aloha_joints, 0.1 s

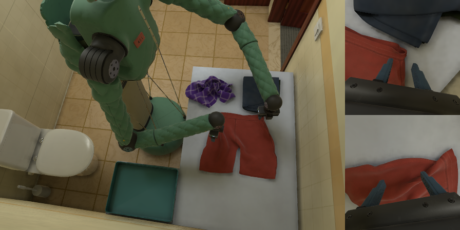R joints 1 18 -23 113 18 -105 26, 560 -172 70, 0 0 -100, -5 100 0, 85. L joints 53 19 -78 73 56 -78 -17, 812 14 51, 0 0 -100, 94 33 0, 45. Torso joints 947. Base. Camera 645 -664 1547, -23 33 -92, 94 33 -11
[0.917, 0.335, -1.361, 1.271, 0.986, -1.366, -0.301, 0.41, 0.024, 0.320, -0.403, 1.968, 0.314, -1.837, 0.449, 0.77, 0.947, 0.000, 0.000, 0.000]

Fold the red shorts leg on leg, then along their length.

[0.910, 0.329, -1.362, 1.255, 0.981, -1.355, -0.308, 0.41, 0.002, 0.308, -0.399, 1.954, 0.292, -1.811, 0.483, 0.77, 0.947, 0.000, 0.000, 0.000]
